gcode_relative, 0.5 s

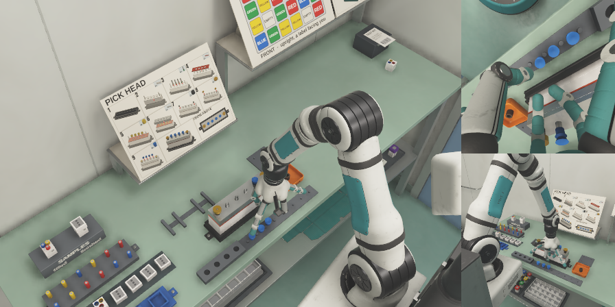R 447 -126 103, 0 0 -100, 99 -14 0, 32, tips 0 -24 147, 112 -37 129, 14 20 146, -15 20 146, -112 -36 130. Camera -5 597 1409, 41 -48 -78, -76 -65 0

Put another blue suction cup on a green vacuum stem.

G91 G1 X-4.9 Y1.6 Z-44.7 A0.0 B0.0 C0.0 S32.7
M100 (little) -0.4 -0.9 -0.7
